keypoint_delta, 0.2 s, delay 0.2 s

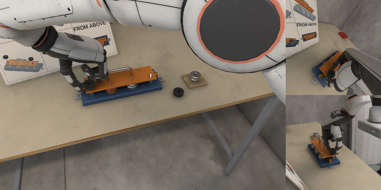R -166 429 475, 0 100 0, 81 0 59, 24, tips 21 35 177, 21 99 178, 9 61 105, -14 57 94, -31 55 84. Camera 507, 0 72 70, 100 0 0

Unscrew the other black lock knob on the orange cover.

R499500500508500505494500496t500507500i500495500m500500500r500501500l500500500
